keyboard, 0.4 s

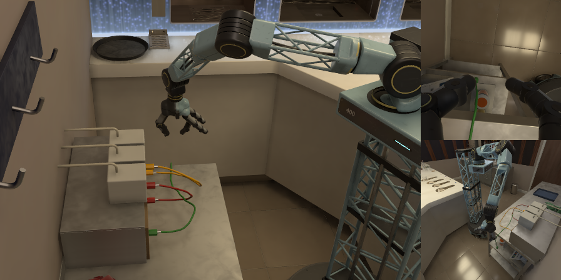R -102 1163 1764, -2 99 16, 98 -1 21, 42, tips 0 -34 176, 30 124 157, 0 32 178, -30 122 159. Base. Camera 2105, 2 56 83, 100 -4 0

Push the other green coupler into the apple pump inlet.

> a1 f37 w3 k1 e3 x1
